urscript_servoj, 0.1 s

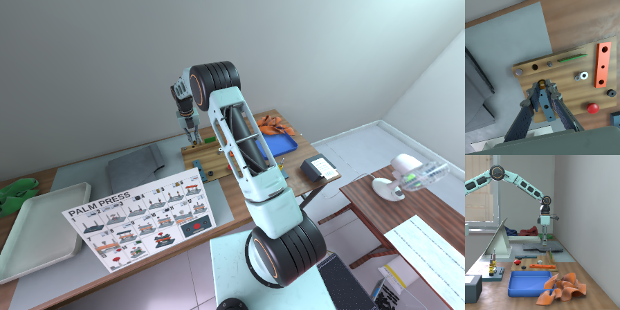R joints -16 54 5 69 -5 57 12, 624 198 125, 1 0 -100, 16 -99 0, 16. Torso joints 406. Base. Camera -5 119 736, 62 -13 -78, -21 -98 0
servoj([-0.2747, 0.9406, 0.0839, 1.2011, -0.0805, 0.9973, 0.2058])
rq_move(225)
set_torso([0.406])
set_base([0.000, 0.000, 0.0000])

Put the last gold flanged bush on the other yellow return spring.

servoj([-0.2475, 0.8292, 0.0878, 1.2952, -0.0753, 1.0200, 0.1845])
rq_move(255)
